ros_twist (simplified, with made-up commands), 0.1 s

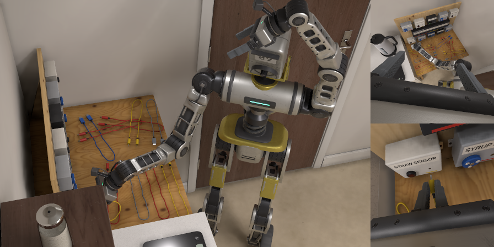R 497 -551 58, 34 -61 -71, -87 -49 0, 12. L 273 -103 735, 4 -75 -67, -99 6 -12, 110. Base. Camera 1516 1 1646, -69 -14 -71, -24 97 5

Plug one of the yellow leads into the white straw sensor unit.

right_twist: {linear: {x: 0.021, y: -0.035, z: 0.002}, angular: {x: 0.00, y: 0.00, z: 0.00}}
right_gripper: {position: 0.000}
left_twist: {linear: {x: 0.000, y: 0.000, z: 0.000}, angular: {x: 0.00, y: 0.00, z: 0.00}}
left_gripper: {position: 0.110}
cmd_vel: {linear: {x: 0.000, y: 0.000}, angular: {z: 0.00}}
